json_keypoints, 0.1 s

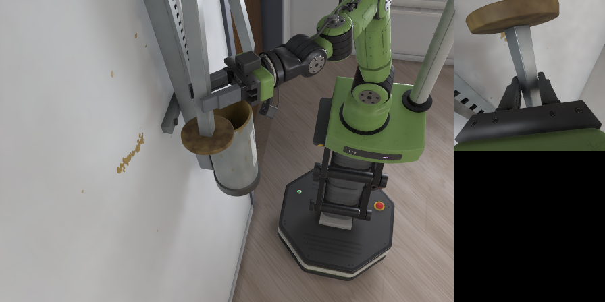R 427 -324 1650, 68 -71 16, 69 70 16, 35. Camera 864 -101 2265, -47 -21 -86, -24 96 -11
{"arm": {"points": [344.8, -238.7, 1630.6, 407.7, -343.6, 1645.4, 446.0, -304.9, 1654.1]}}

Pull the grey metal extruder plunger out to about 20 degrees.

{"arm": {"points": [352.3, -239.0, 1631.8, 427.7, -331.0, 1650.9, 441.7, -316.5, 1654.3]}}
